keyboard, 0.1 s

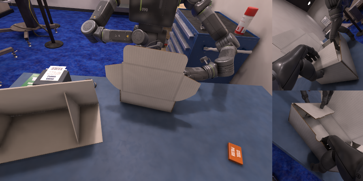R 71 484 582, 0 100 4, 14 4 -99, 57, tips 15 11 124, 21 82 126, 4 83 125, -13 84 122, -27 85 109. L 202 411 471, -54 82 -19, 83 55 4, 43, tips 15 -19 124, 21 -77 125, 4 -75 126, -13 -76 122, -27 -78 110. Base. Camera 503, 5 69 72, 100 -8 0

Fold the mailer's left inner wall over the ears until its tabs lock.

R> z4 L> a2 f5 s1 k5 l5 z2
